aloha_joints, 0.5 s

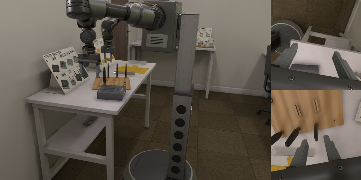R joints 98 36 -127 91 -58 6 36, 543 -328 158, -1 0 -100, 94 34 -1, 36. L joints 107 56 -120 136 -73 -4 77, 370 349 236, 0 0 -100, 100 0 0, 80. Torso joints 854. Base. Camera -197 1456 596, 25 -91 -34, -96 -28 2
[1.873, 0.975, -2.093, 2.368, -1.267, -0.074, 1.338, 0.72, 1.703, 0.622, -2.211, 1.596, -1.012, 0.096, 0.621, 0.33, 0.854, 0.000, 0.000, 0.000]

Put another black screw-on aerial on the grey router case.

[1.863, 0.976, -2.096, 2.365, -1.262, -0.085, 1.334, 0.72, 1.517, 0.604, -2.155, 1.468, -0.949, 0.012, 0.538, 0.33, 0.858, 0.000, 0.000, 0.000]
